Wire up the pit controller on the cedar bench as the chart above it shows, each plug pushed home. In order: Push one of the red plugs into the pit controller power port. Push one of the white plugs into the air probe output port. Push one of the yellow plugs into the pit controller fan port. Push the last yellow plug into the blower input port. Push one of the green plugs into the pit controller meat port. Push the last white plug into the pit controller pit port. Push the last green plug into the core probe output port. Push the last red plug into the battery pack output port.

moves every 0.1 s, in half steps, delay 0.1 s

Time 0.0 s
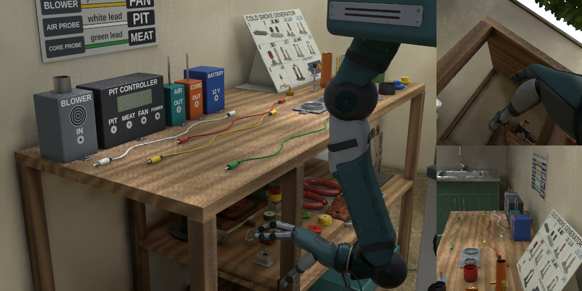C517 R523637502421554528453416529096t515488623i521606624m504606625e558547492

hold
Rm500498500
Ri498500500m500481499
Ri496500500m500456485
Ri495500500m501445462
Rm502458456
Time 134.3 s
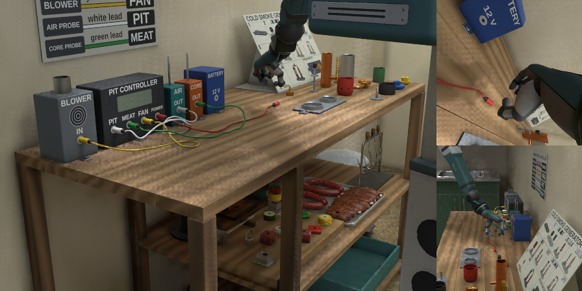C517 R538574657529587539427494569014t517526606i517568608m507544574e560457568

R511502509505492490500
R506502504
hold
hold
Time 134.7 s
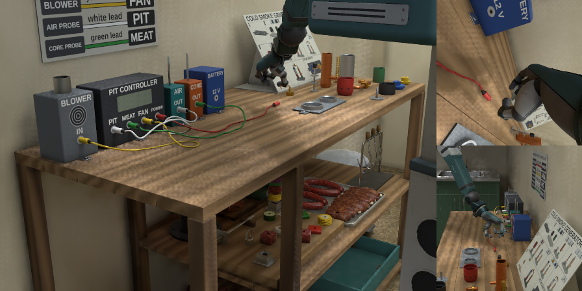C517 R541574659533584543424496565014t517526606i517568608m507544574e561459569

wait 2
R501512502502500499500
R503526503
R506546506
R507558508500502500500
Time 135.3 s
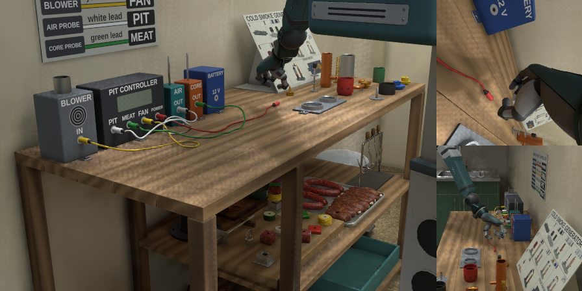C517 R541576659533584544424496565014t517526606i517568608m507544574e562462569

R506560506
R504550505
R503536501
R500524500
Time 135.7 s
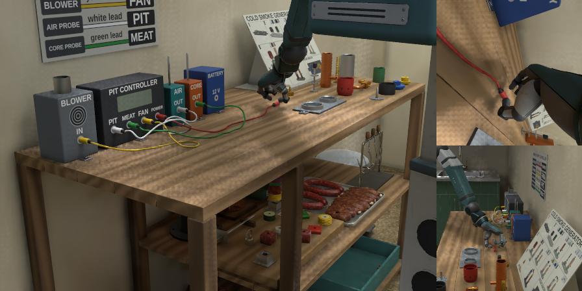C517 R542588661533584543424496565014t517526606i517568608m507544574e562473569

R500512500
hold
hold
Rt501504501i501495500
R499504498
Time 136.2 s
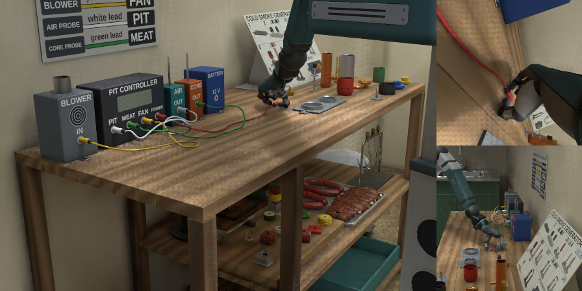C517 R542591661533584544424496565014t517526606i517567608m507544574e562477569

Ri500495500
Rt501503500i500495500
Ri500495500
Rt501498500i501495500
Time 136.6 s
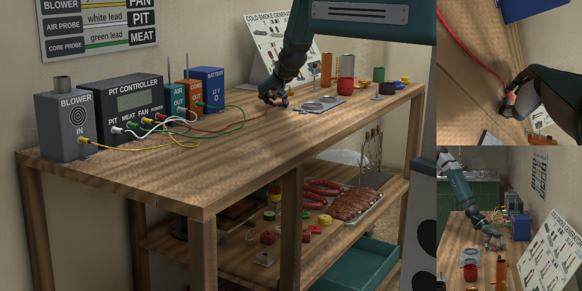C517 R542591661533584544424496565008t516530606i518562608m507544574e562477569

Ri501495500
Ri500495500
Ri500495500
Ri500495500
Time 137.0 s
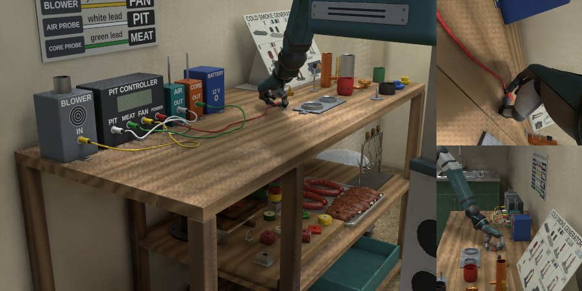C517 R542591661533584544424496565006t517528606i519557608m507544574e562477569

Ri500495500
Rt501507498i501495497m500500499
Rt501514495i502490493m500500497
Rt502519491i503486489
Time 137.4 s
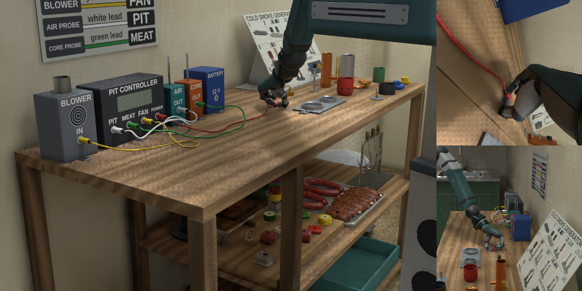C517 R542591661533584544424496565005t517528606i519553608m507544573e562477569

Rm500500497
Rt502517491i503481488m500500497
R500506500m500500497
R500500500i504481487m500500497
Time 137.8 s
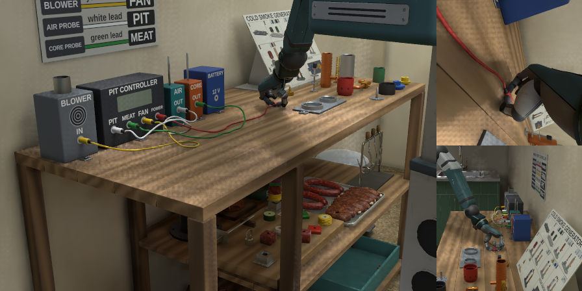C517 R542591661533584544424496565002t518532607i519555608m507544570e562476569

R500488500
R499468496499498496500t502517489i505480485m500500497
R495444491499492492500t501515490i504482487m500500497
R484440478498480480500t499511492i503486490m500500497
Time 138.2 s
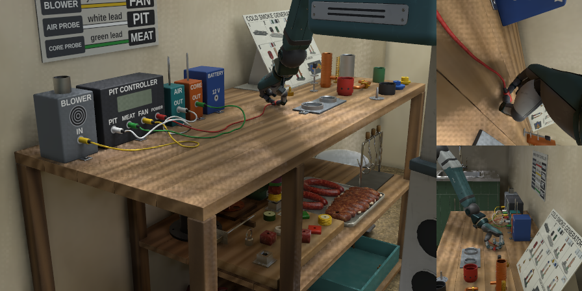C517 R542588661533584544424497565002t519532608i519555609m507544566e562473569

R473454462494466468500i503486491m500501497
R465468455494456460500t499513491i503485489
R463474451493452458500t499514491i503483488
R463480451493450458500t500516489i504482486
